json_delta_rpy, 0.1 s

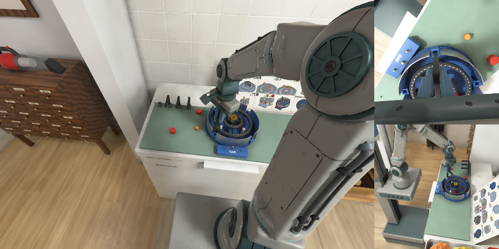R 442 84 159, 0 0 -100, 74 67 0, 10. Base. Camera -2 159 661, 62 8 -78, 13 -99 0

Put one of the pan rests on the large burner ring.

{"arm": {"position": {"x": -0.2, "y": 0.3, "z": -2.2}, "grip": 0.00}}
